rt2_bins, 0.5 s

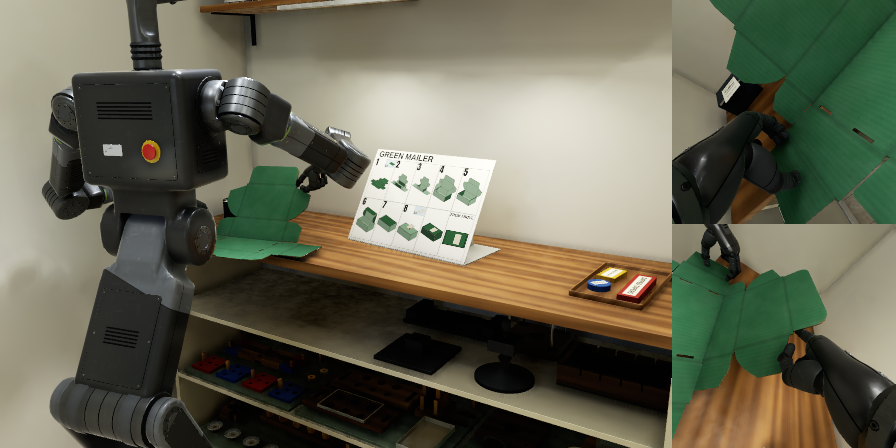R 588 -110 946, 4 3 -100, 54 84 4, 0, tips 35 81 86, 26 143 98, 6 40 64, -10 38 59, -22 37 54. L 489 264 837, 2 3 -100, -93 37 0, 51, tips 15 -14 124, 23 -82 125, 6 -78 125, -10 -40 66, -21 -39 59. Base. Camera -1189 -927 1367, 89 37 -25, 38 -92 -3

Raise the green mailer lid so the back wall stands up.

0 63 137 156 141 119 145 255 129 132 125 128 128 128 128 128 128 128 128 128 128 128 128 128 128 128 128 128 128 161 128 127 128 128 130 128 128 129 128 128 128 125 128 128 126 128 128 128
